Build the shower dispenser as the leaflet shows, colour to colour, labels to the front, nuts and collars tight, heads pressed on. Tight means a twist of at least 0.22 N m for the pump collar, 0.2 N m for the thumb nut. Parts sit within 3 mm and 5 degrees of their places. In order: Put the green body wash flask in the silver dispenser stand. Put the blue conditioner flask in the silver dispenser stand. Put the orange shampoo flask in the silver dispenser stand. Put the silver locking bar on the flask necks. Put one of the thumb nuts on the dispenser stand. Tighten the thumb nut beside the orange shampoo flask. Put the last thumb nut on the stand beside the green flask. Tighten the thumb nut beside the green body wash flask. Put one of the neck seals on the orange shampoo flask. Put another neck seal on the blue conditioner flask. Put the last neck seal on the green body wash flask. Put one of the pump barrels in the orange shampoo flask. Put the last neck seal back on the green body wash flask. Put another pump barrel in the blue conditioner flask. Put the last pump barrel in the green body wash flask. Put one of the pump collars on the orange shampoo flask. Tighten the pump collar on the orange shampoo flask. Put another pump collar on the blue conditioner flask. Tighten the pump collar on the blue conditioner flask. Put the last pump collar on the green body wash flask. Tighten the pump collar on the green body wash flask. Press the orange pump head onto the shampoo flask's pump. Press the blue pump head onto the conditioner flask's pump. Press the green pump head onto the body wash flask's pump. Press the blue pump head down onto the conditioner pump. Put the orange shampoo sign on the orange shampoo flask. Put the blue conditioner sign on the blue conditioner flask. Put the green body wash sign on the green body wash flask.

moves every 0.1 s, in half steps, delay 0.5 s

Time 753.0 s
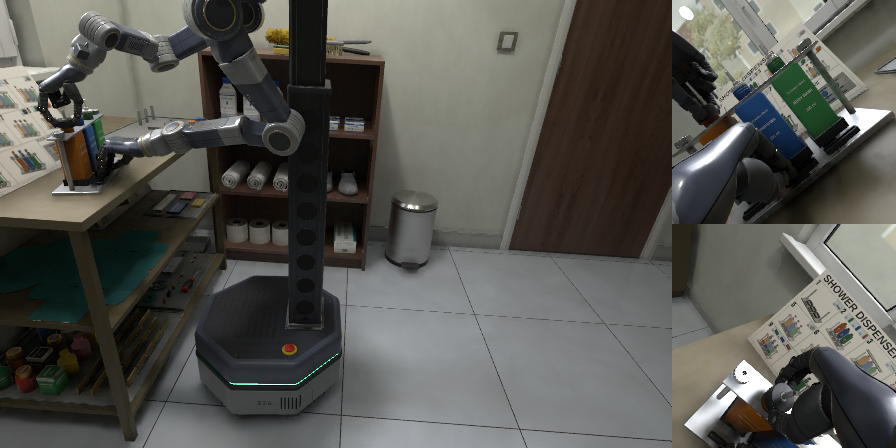C527 R329567511500600499401500487028t515526624i524568625m506568625r490541559l479540553e361532589 L341603527442582501582558500000t512452621i521452625m504447627r488453621l472451610e467566506

Rt503522494m500491497
Rr500501499
Rt504520494
R498498504500498500500t501510498i499496499m500496499
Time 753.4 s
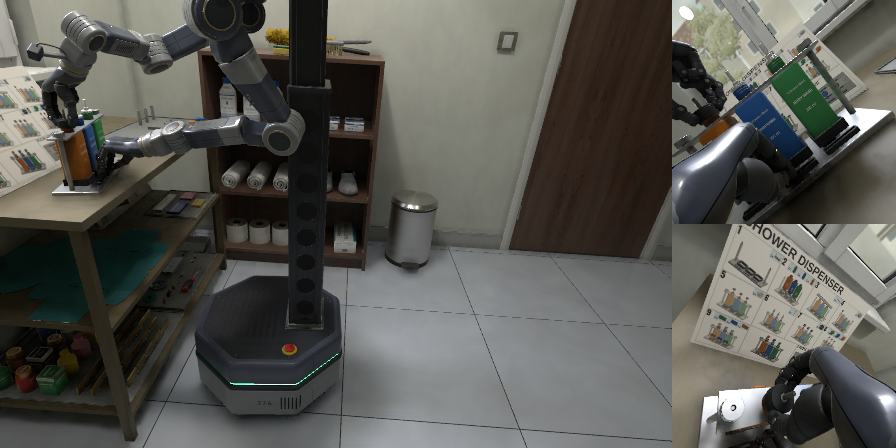C527 R329567511500600499416500554028t515525624i524568625m506568625r490542557l478541551e364530571 L341603527442582501582558500000t512452621i521452625m504447627r488453621l472451610e467566506

R498498504500494500500t499500500i501500500m500501500r500499500
R498498502500464500500t500498500i500502500m500502500
R498498502500424498500t500498500i500503500m500503500
R500500504500398498500t500498500i500505500m500504500e480508601
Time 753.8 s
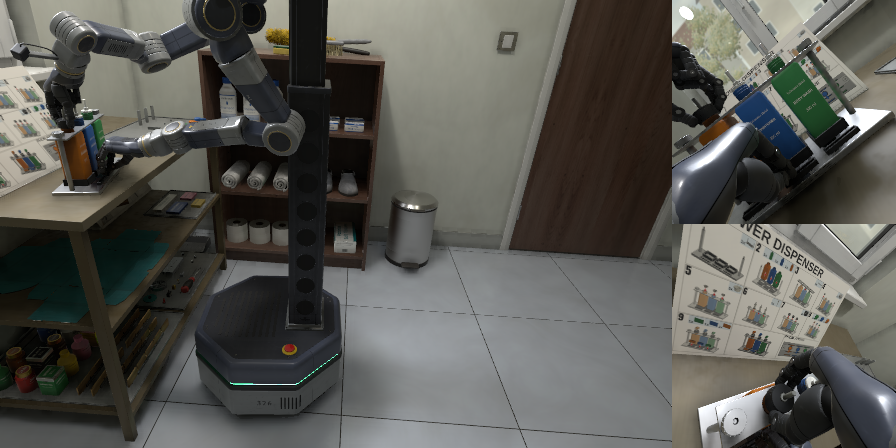C527 R329567511499600500420500560028t514525624i524568625m506568625r490543556l478542551e364529570 L341603527442582501582558500000t512452621i521452625m504447627r488453621l472451610e467566506

R502502504500390500500t499494500i500507500m500507500r500499502l500499502
R504502502500388500500t500494500i500506500m500506500r500499506l500499503
R504502500500388498500r500499505l501498506e502504594
R504500498500394500500t501499500i500502500m500502500l500499504
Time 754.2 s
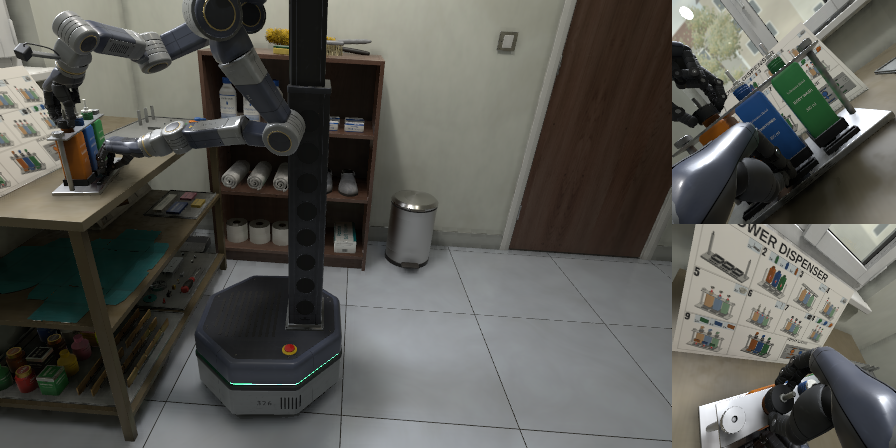C527 R329566510499600500410499544033t515522624i524569625m506570625r490542556l478542551e363531577 L341603527442582501582558500000t512452621i521452625m504447627r488453621l472451610e467566506

R504498498498402500500r500500502l500500503e500484560
R502498500498406498500r500500502l500500502
R500498500498410498500r500500502
R502498498496412500500r500500502
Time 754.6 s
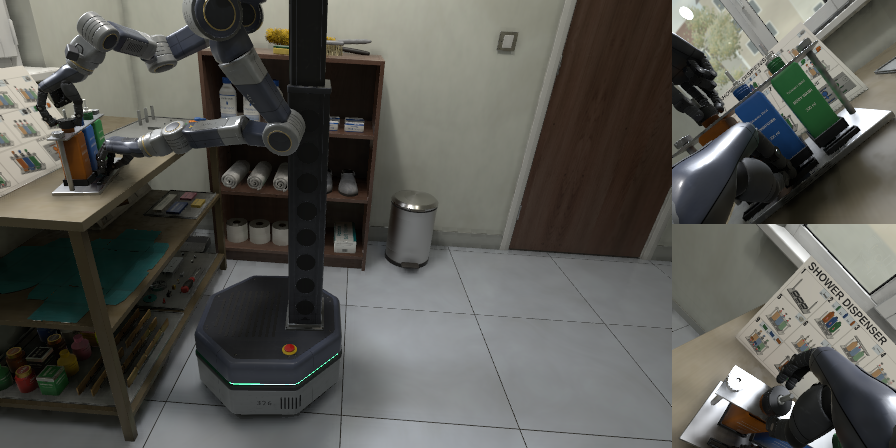C527 R328567511500600501406500465045t514516624i524576625m506577625r490541560l478541553e361532599 L341603527442582501582558500000t512452621i521452625m504447627r488453621l472451610e467566506

R502496498496410500500r500500502l501500501
R502498500498406498500r500500502
R502498500500404500500r500500502e483470433
R502500498500400500500l500499501
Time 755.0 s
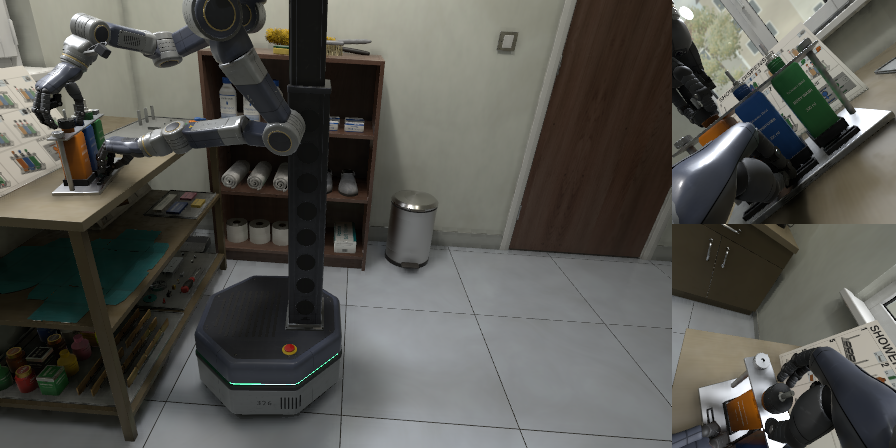C527 R329567511500600502454501411047t515516624i524578625m506578625r490541563l478540557e361529607 L341603527442582501582558500000t512452621i521452625m504447627r488453621l472451610e467566506

R502498498498414500500
R504498498498454500500
R500498500500486500500
hold
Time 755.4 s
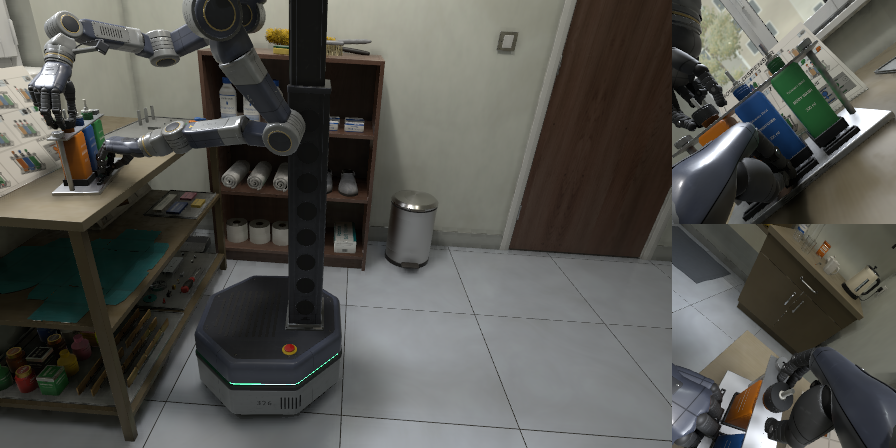C527 R329567511500600500521500402047t515516624i524578625m506578625r490540565l479540559e359526598 L341603527442582500582558500000t512452621i521452625m504447627r488453621l472451610e467566506

R502500502
R502500502500502502500t500507500i500494500m500493500
R502500502500504502500t500503500i500497500m500497500
R504500500500506500500t501512498i499495500m500495499r500500499l500500499
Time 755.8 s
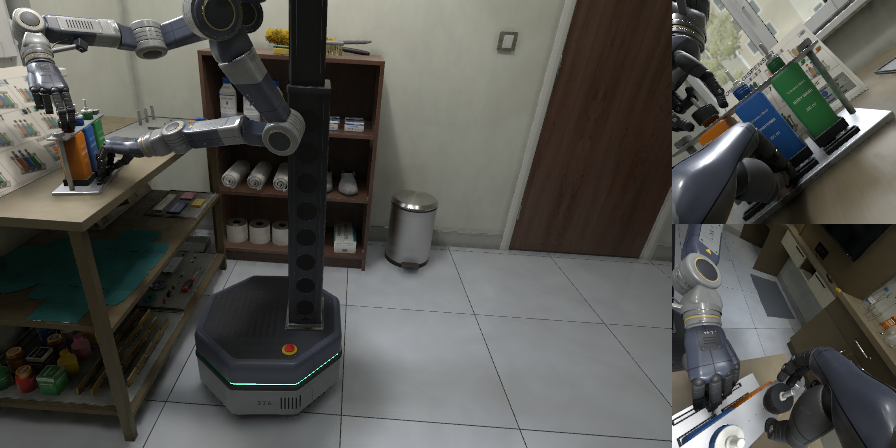C527 R329567510500600500565500424047t515516624i524578625m506578625r490540566l478539559e358521586 L341603527442582501582558500000t512452621i521452625m504447627r488453621l472451610e467565506

R504500500500512500500t500504500i500496500m500495500r500499500l501500500
R502498500500532500500t500503500i500496500r500499500
R500500502500566500500t499496500i500496500m500496500e505524570
R500500502500592500500t500497500i500496500m500496500
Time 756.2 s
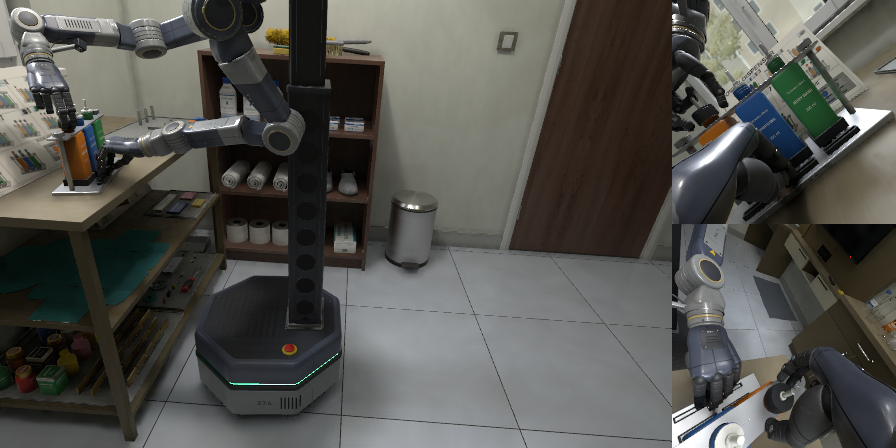C527 R329567511500600500565500424041t515519625i524575625m506575625r490540566l478539559e358522587 L341603527442582501582558500000t512452621i521452625m504447627r488453621l472451610e467565506

R502498502500598500500t501511498i499496499m500495498r500501499l500500499
R502500500500594500500t502525494i499490497m500489496r500500497l500500498
R500500500500590502500t503534488i498485495m500484493l500500497
R500500500498588502500t503531489r500500497
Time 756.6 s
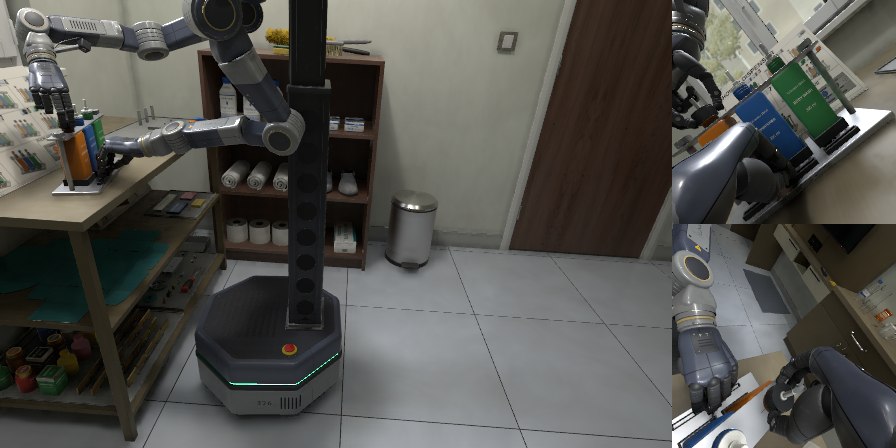C527 R329567510500600500549500413032t515523624i524570625m506570625r490540566l479539559e358525595 L341603527442582501582558500000t512452621i521452625m504447627r488453621l472451610e467565506

R500500500498588500500t503531489i498484496m499483494r500500497l501501497
R500498500500590500500t503529490i497485496r500500497
R498500500500594500500t502526491i497487496m499484494r500500497l501501498
R498500502500602500500t502523493i498489497m500487495r500500497l500500498
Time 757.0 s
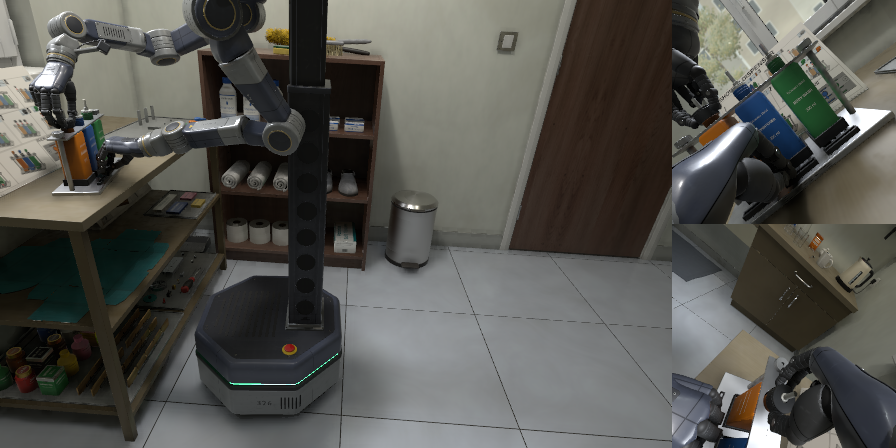C527 R329567511500600501480501402028t515525624i524568625m506569625r490540564l479539558e361529607 L341603527442582501582558500000t512452621i521452625m504447627r488453621l472451610e467565506

R498500502500606500500t501520494i499491497m500489496l500500498e495498414
R498500502502608502500t500514496i499493498m500492497r500501497l500500498
R498500502502608502500t500511498i498495499l500501498e507490395
R498500504500608500500m500493498
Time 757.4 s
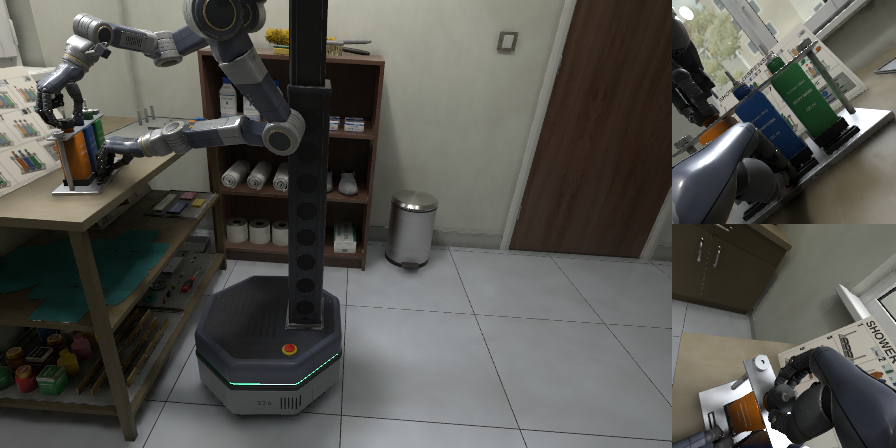C527 R329567510500600500423500436027t515526624i524568625m506569625r490540561l479540555e361530603 L341603527442582501582558500000t512452621i521452625m504447627r488453621l472451610e467566506

R500500504500594500500t500514497r499501499
R502500504502552502500t501516496r499502499l500501499
Rt501517496i500494499
Rt501518495m500492497
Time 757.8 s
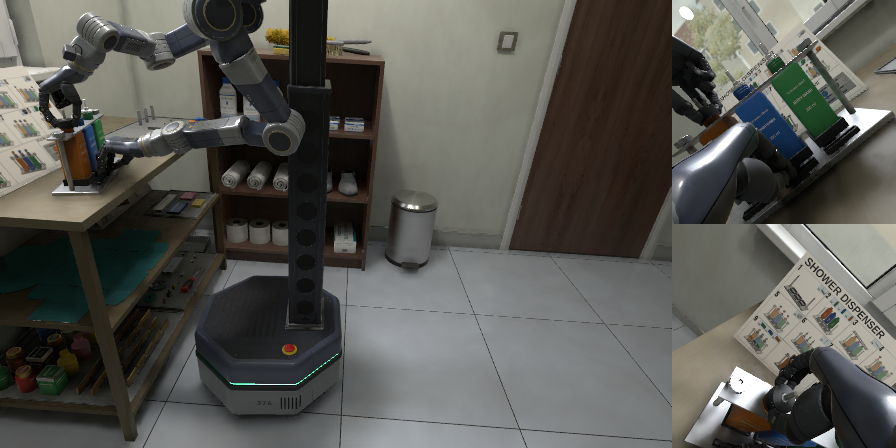C527 R329567510500600500401500511028t515525624i524568625m506568625r490540558l479540552e361530582 L341603527442582501582558500000t512452621i521452625m504447627r488453621l472451610e467566506

Rt501520495i499492498m500491497r500501500
Rt501513497i499495499m500494498
R502500504500494500500t500503500i499499500m500499500
R502500504500478498500t500499500i500501500m500501500r500499500
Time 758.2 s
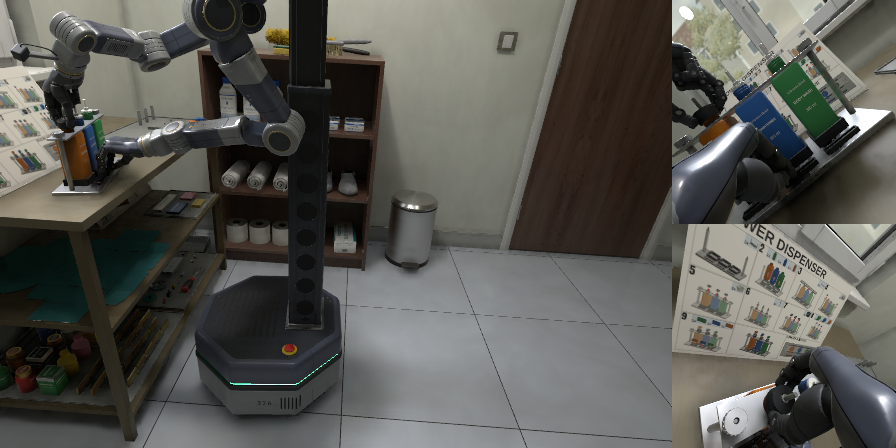C527 R329567510500600500421500561029t515524624i523568625m506568625r490542556l478541551e364529570 L341603527442582501582558500000t512452621i521452625m504447627r488453621l472451610e467566506

R500500504500440498500t500498500i500503500m500503500e482504560
R500502502500406500500t500497500i500504500m500504500
R502500502500390500500t499495500i500506500m500507500r500500501l500500501e483506608
R504498502500388500500t499493500i500507500m500507500r500500503l501497503
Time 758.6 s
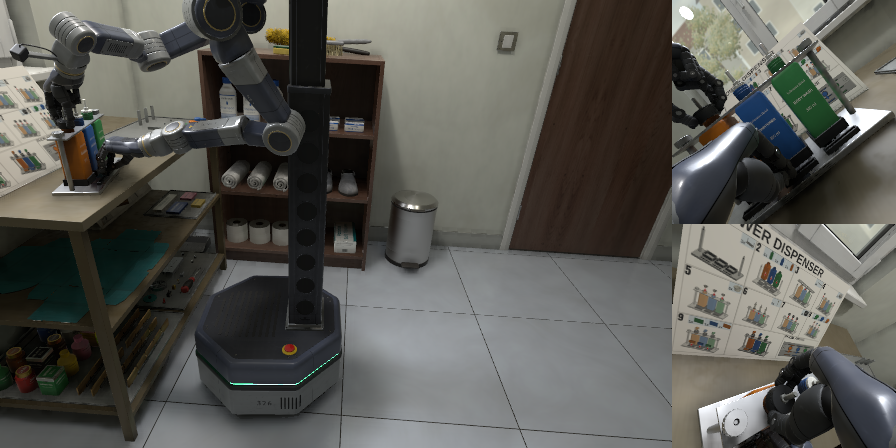C527 R329567510499600500420499561029t515524624i524568625m507568625r490543556l478542550e364529570 L341603527442582501582558500000t512452621i521452625m504447627r488453621l472451610e467566506

R506500499498388500500r500499503l500499504e501504602
R506500497498390498500t500498500r500499507l501498504
R504498498498396500500r500499505l500499505e501486570
R504496500498404500500r500500504
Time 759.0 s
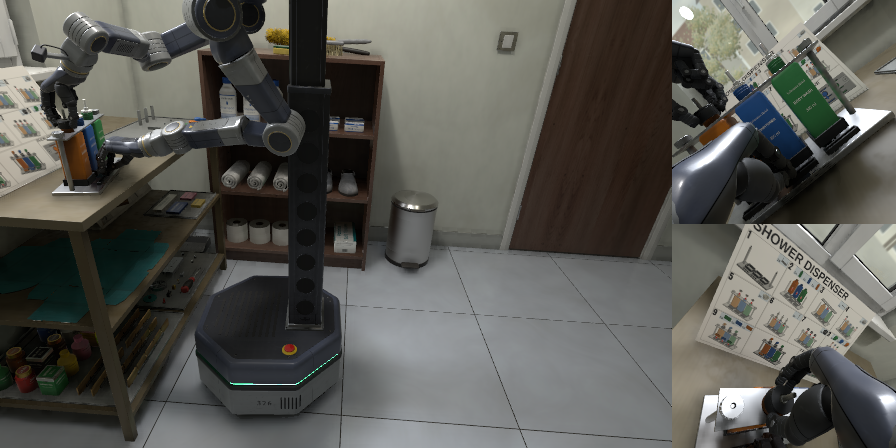C527 R329567511500600501401500515036t516520625i524571625m507572626r490542556l478542550e360530587 L341603527442582501582558500000t512452621i521452625m504447627r488453621l472451610e467566506

R504496500498410500500t500501500r500500502l500500503
R502496498496412500500r500500502
R502498498496414500500r500500502l501500502
R504498498498412500500e490488467
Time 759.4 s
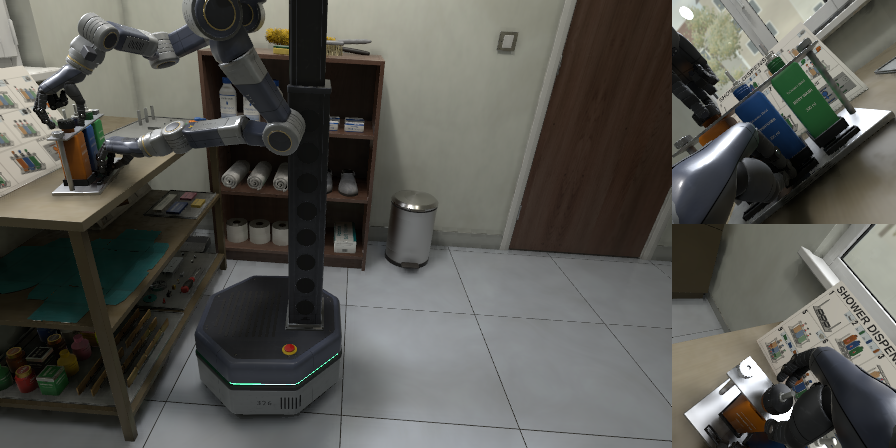C527 R329567511501600501421501438048t515515625i524577625m507578626r490540562l479539555e360529605 L341603527442582501582558500000t512452621i521452625m504447627r488453621l472451610e467566506

R502498498500410500500
R500498500500404500500
R502500500500400500500
R504498498498428500500
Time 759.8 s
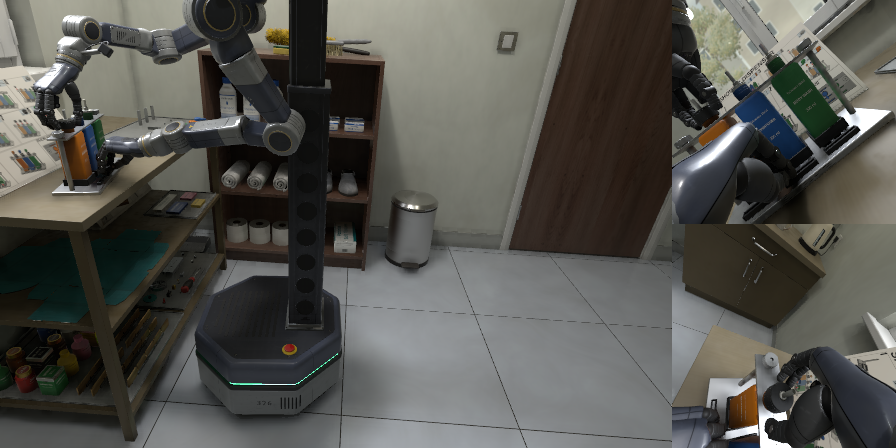C527 R329567511500600501477501403047t515516625i524577625m507578626r490540565l478539559e360528607 L341603527442582501582558500000t512452621i521453625m504447627r488453621l472451610e467566506

R504498498498470500500
R500500504500494500500
R500500504
Rt500502500i500498500m500498500
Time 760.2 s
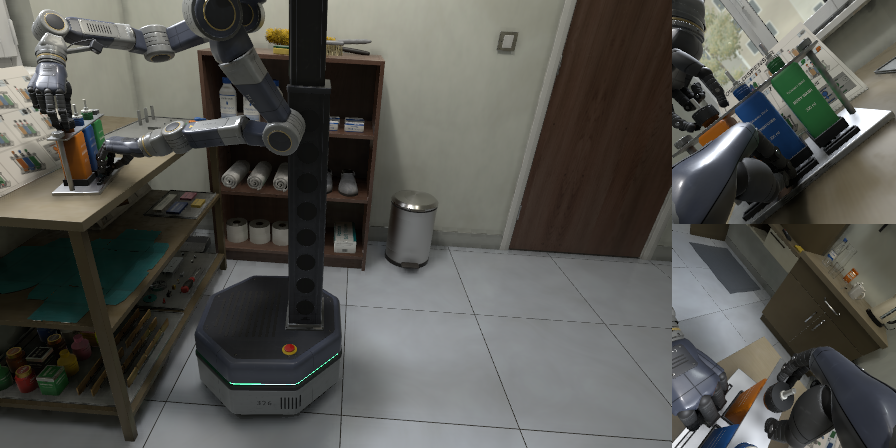C527 R329567511500600501546501411047t515516625i524577625m507578626r490541566l479539560e357523591 L341603527442582500582558500000t512452621i521452625m504447627r488453621l472451610e467566506

Rt500511500i500490500m500489500
R502498498500504500500t500506499i499497500m500497499l500500499
R502498500500510500500t500501500i500499500m500498500l500501500
R502500500500516500500t500504500i500495500m500496500
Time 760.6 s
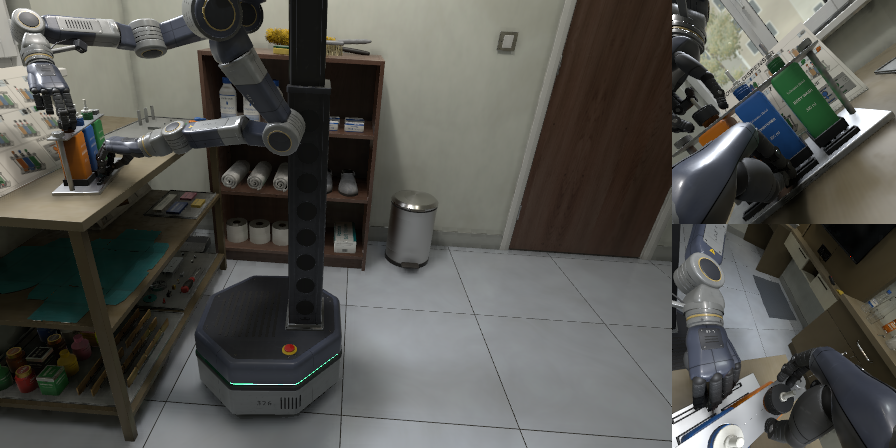C527 R329567511500600500565500424047t515516625i524577625m507578626r490541566l479539560e357521586 L341603527442582501582558500000t512452621i521452625m504447627r488453621l472451610e467566506

R500500502502544502500t500503500i500494500m500495500e501512550
R500500502502580502500t500505500m500495500
R502498502498596500500t501508498i499496499m500497499r500500499l500500499
R502498502498594500500t503519495i499491497m499492497r500500497l500500497e514516573
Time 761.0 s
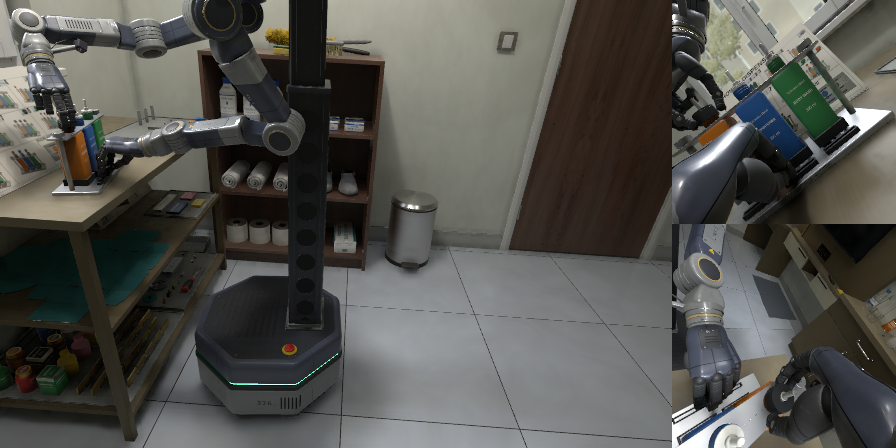C527 R329567510500600500564500423034t515523624i524572626m507572625r490541566l479539559e357522587 L341603527442582501582558500000t512452621i521452625m504447627r488453621l472451610e467566506

R502500500498590500500t504524492i498488496m499489495e511510547
R502498498498588500500t504521494i498489497m499490496r500500497l501500497
R502498498498586500500i498488497m500489496r500500497l501501498
R502498500500588500500t503521494i499487497l501501498
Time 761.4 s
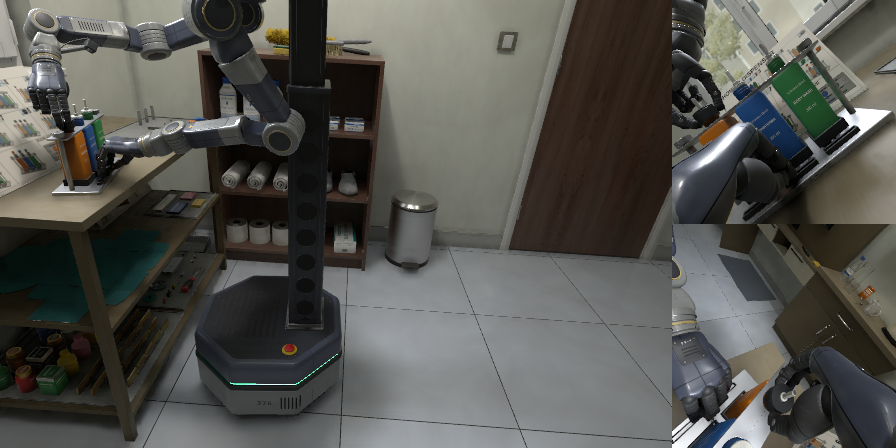C527 R329567510500600501525501403030t514523625i524569626m507569626r490541566l479540560e359526602 L341603527442582501582558500000t512452621i521452625m504447627r488453621l472451610e467566506

R502498500500592500500r500500497l500500498
R500498498500596500500
R500498498500602500500t503519495i498489497m499491497r500500497l500500498e492498422
R500498498502608500500t504518495i498490497l500501498
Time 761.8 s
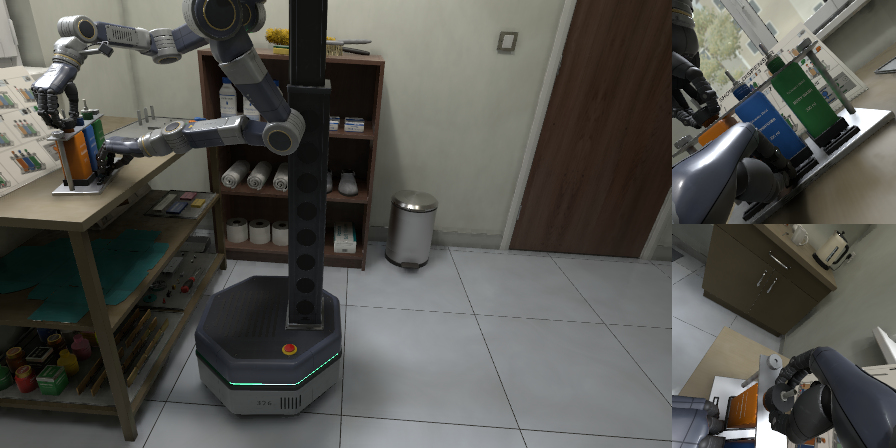C527 R329567511500600500459500409028t514526624i523569625m506568625r490540563l479540556e360528608 L341603527442582501582558500000t512452621i521452625m504447627r488453621l472451610e467565506

R500498500502608502500t504517496r500501498l500501498e501492395
R500498500502608502500i499491498m500492498l500501498
R500498500502608500500t504517496m500493498r499501499
R500498502502584500500r499501499l500501499e519490416
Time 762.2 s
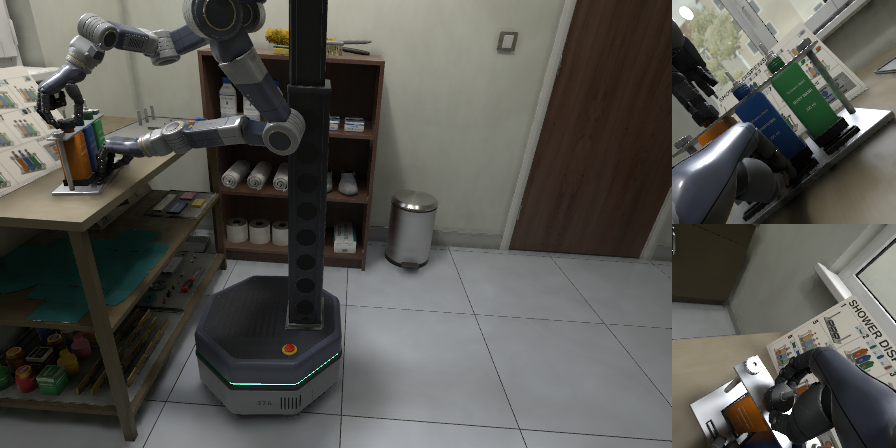C527 R329567511501600500410500457027t514525624i524568625m507568625r490540560l479540554e359529598 L341603527442582500582558500000t512452621i521452625m504447627r488453621l472451610e467566506

R500498502502542500500t504516496i499493498m500494498
R500498502t504515497m500495498r500501499
Rt504514497i499494498r500501499
Rt504513497
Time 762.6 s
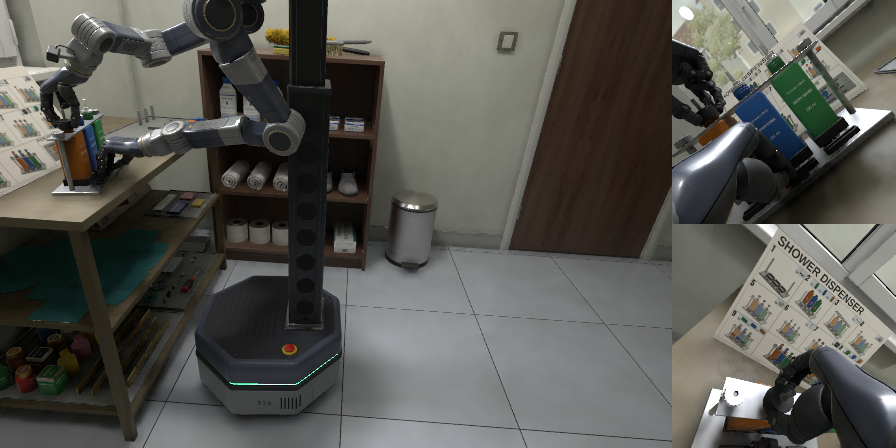C527 R329567511500600499407500536028t514524624i524568625m506567625r490541557l478541552e362528575 L341603527442582501582558500000t512452621i521452625m504447627r488453621l472451610e467566506

R500498500500498500500t502507499i499497499m500498499
R500498502500494500500t499500500i500500501m500500501r500499500
R500498502502470500500t500499500i500501500m500501500
R500500500502428500500t500498500i500503500m500503500e481500566
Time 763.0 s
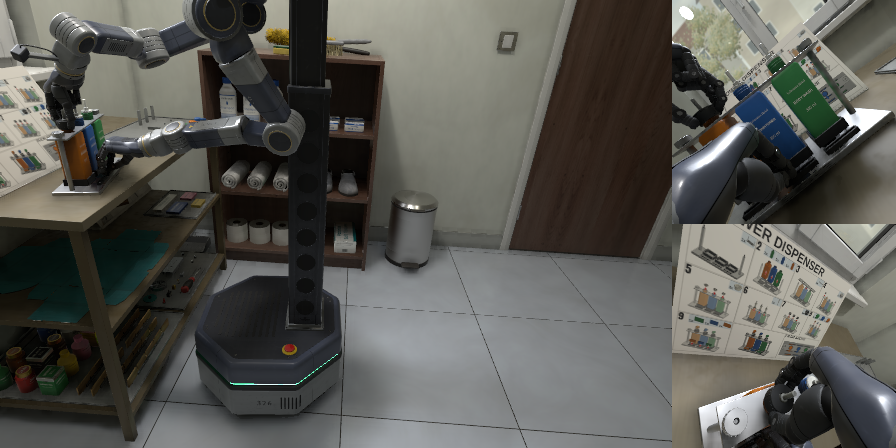C527 R329567511500600500421500561028t514524624i524568625m506567625r490542556l478542551e363527570 L341603527442582501582558500000t512452621i521452625m504447627r488453621l472451610e467566506

R500500500500400498500t500497499i500504499m500504499
R502500504500392498500t500493500i500508500m500509500r500499502l500499501
R502500504500392500500t501492500i500507500m500508500r500499504l501497503e495504605
R504500502500392500500t501495500r500499507l500499504
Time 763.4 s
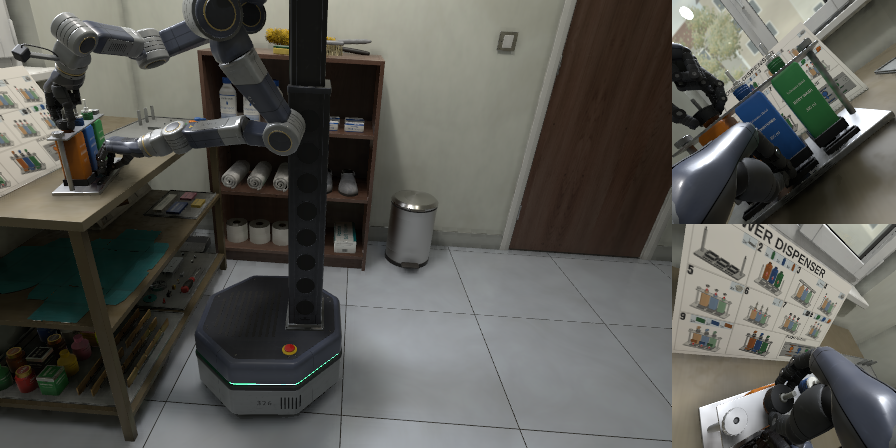C527 R329567511499600499417500556031t514523625i524569626m506568626r490542556l478542551e362527573 L341603527442582501582558500000t512452621i521452625m504447627r488453621l472451610e467566506

R504498500500396498500t501499500l500499503e504496580
R502500500500404498500t500501500r500500504l500501504e501480562
R500498502500410500500r500500502l501499504
R500498500498414500500t500501500r500500502l501499504
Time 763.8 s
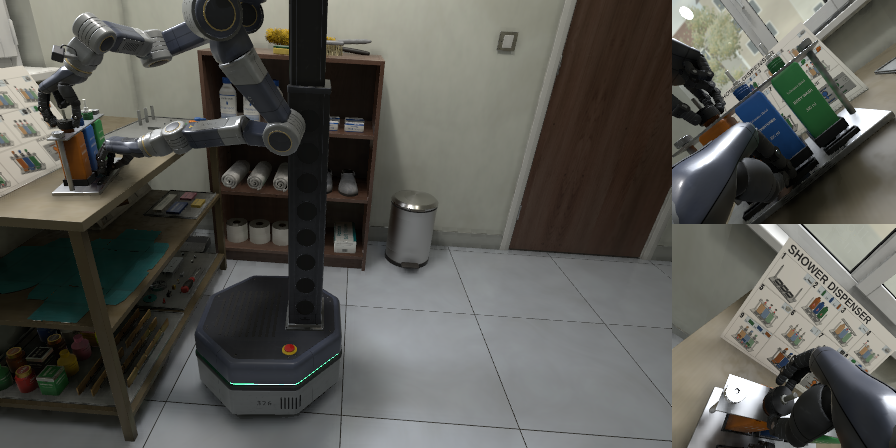C527 R329567511500600500401500487042t514518624i524575625m506575625r490541557l478541551e359528595 L341603527442582501582558500000t512452621i521453625m504447627r488453621l472451610e467566506

R500498500498416498500r500500502
R500500500500414498500
R502498498500412498500
R502498498498410500500
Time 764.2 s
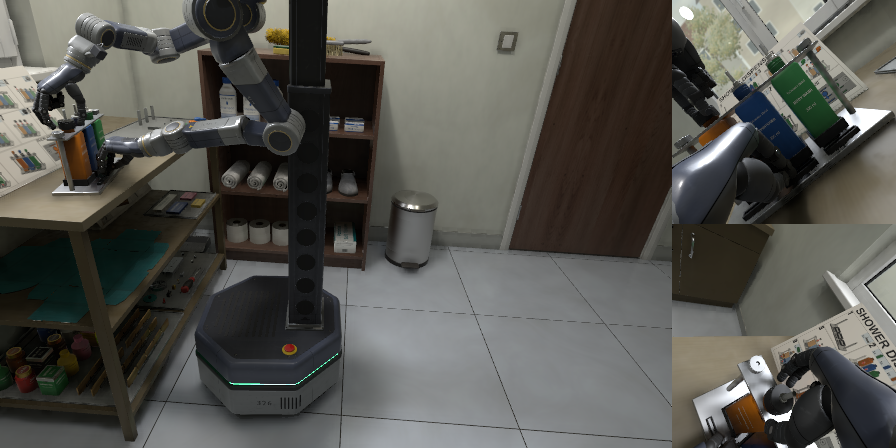C527 R329567511500600501437501422048t515515624i524578625m506578625r490540564l478540556e359525608 L341603527442582501582558500000t512452621i521453625m504447627r488453621l472451610e467566506

R500500500500404500500e488474421
R500500500500404500500
R502496498498436500500
R504498500500476500500
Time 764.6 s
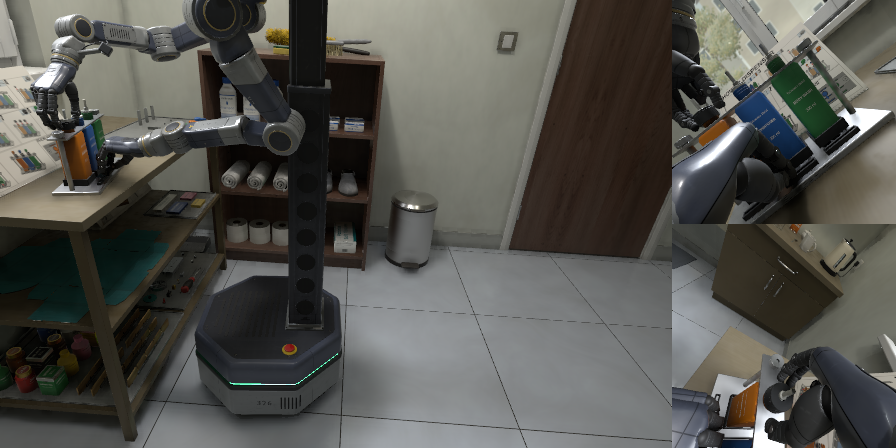C527 R329567511500600501498501400048t515515624i524578625m506578625r490540566l479539559e359526604 L341603527442582500582558500000t512452621i521453625m504447627r488453621l472451610e467566506

hold
R500500502
Rt500504500i500497500m500496500
R502500498500502500500t500512500i500489500m500488500
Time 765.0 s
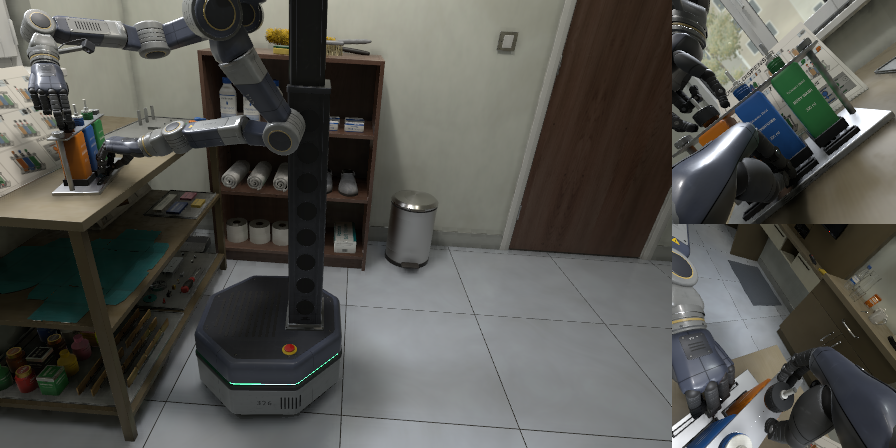C527 R329567510500600500561500421047t515515624i524578625m506578625r490540566l479539559e357521587 L341603527442582501582558500000t512452621i521453625m504447627r488453621l472451610e467565506

R502500500500504500500t501508499i500496500m500496499
R502500500500510500500t500501500i500498500m500498500
R502500502500520502500t500499500i500498500m500499500
R502500502500548502500t501513497i499491498m500491498r500500499l500500499e502516558
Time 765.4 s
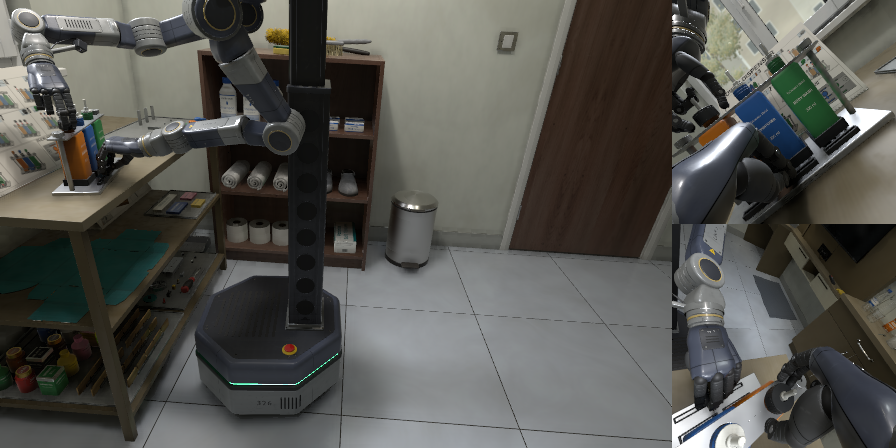C527 R329567511500600500565500424047t515515624i524578625m506578625r490540566l479539559e357520586 L341603527442582500582558500000t512452621i521453625m504447627r488453621l472451610e467565506

R502500502500578500500t502526492i498486496m500486495r500500497l500500497
R502500502498590500500t500501500i500499500m500499500r500500501l500500501
R502498500498590500500t502513498i499493499m500494499r500500499l501500500e511512565
R502498500500586500500t504525492i498487497m499489496r500501498l500501498
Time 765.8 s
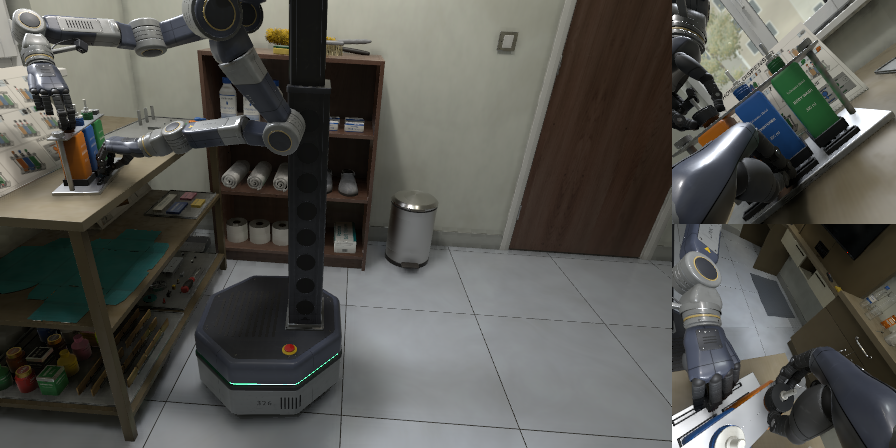C527 R329567510500600500560500420034t515522624i524572625m506572625r490540566l479539559e357522589 L341603527442582501582558500000t512452621i521453625m504447627r488453621l472451610e467565506

R502500498500584500500t505531489i498484495m499485494r500500497l501500497e505502524
R502500498498586500500t504527491i498485496m499487495r500500497l501500497
R502498500498586500500t504525492r500500497l501501498
R500498500500586500500t504523493m500488496l500500498
